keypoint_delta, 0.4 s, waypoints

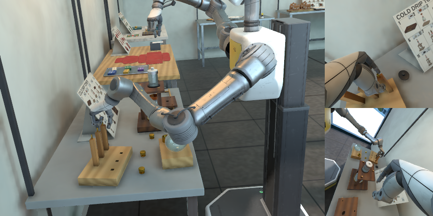R -49 262 1903, 0 100 0, -43 0 -90, 18, tips 15 27 134, 17 75 135, 7 47 80, -11 44 71. L -311 570 1343, -3 98 17, 100 4 -8, 20, tips 14 -25 134, 16 -77 135, 7 -47 80, -11 -44 71. Base. Camera 727, -3 35 94, 100 7 0

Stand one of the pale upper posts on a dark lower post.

R500500500t500500501i500500500m500500500r500499499 L500503501493499500508500499t501495500i500506500m500500500r500500500 B500500500
